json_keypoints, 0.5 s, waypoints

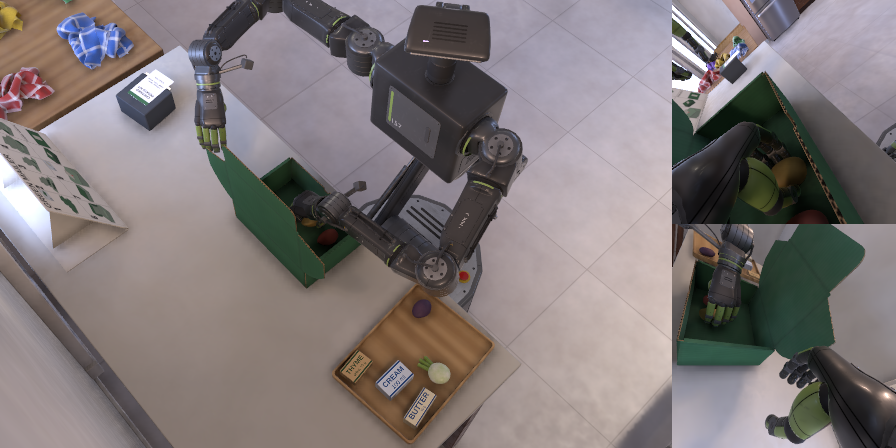R 413 -371 952, 5 6 -100, 62 78 8, 51, tips 15 14 124, 21 80 125, 4 80 125, -13 81 122, -28 82 110. L 352 -95 804, 0 0 -100, 3 100 0, 33, tips 15 -22 124, 21 -70 126, 4 -70 126, -12 -66 121, -27 -67 109. Base. Camera 1019 652 2506, -36 -35 -87, -72 70 1
{"right": {"points": [406.9, -378.3, 1071.5, 391.3, -398.3, 948.9, 435.6, -342.9, 954.9], "thumb": [14.7, 13.6, 124.3], "index": [21.1, 79.8, 124.9], "middle": [3.9, 79.8, 125.0], "ring": [-12.9, 80.9, 121.7], "little": [-27.6, 82.2, 109.5]}, "left": {"points": [351.5, -94.7, 923.5, 352.5, -68.3, 803.4, 350.6, -121.7, 803.6], "thumb": [15.2, -22.0, 124.3], "index": [20.9, -70.3, 125.5], "middle": [4.0, -70.5, 125.5], "ring": [-12.4, -65.7, 121.5], "little": [-27.2, -66.7, 109.4]}, "base": [0.0, 0.0, 0.000]}

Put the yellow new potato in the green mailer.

{"right": {"points": [406.2, -377.9, 1072.1, 390.4, -397.2, 949.5, 434.9, -342.7, 955.5], "thumb": [14.8, 13.7, 124.3], "index": [21.1, 79.4, 124.9], "middle": [3.9, 78.3, 125.0], "ring": [-12.8, 81.1, 121.7], "little": [-27.6, 81.1, 109.5]}, "left": {"points": [351.9, -93.8, 923.9, 353.0, -60.8, 803.8, 350.9, -127.4, 804.0], "thumb": [15.2, -14.5, 124.4], "index": [21.0, -78.9, 125.7], "middle": [3.9, -79.0, 125.7], "ring": [-11.5, -73.8, 121.6], "little": [-27.2, -79.9, 109.4]}, "base": [-0.2, -0.1, 0.000]}
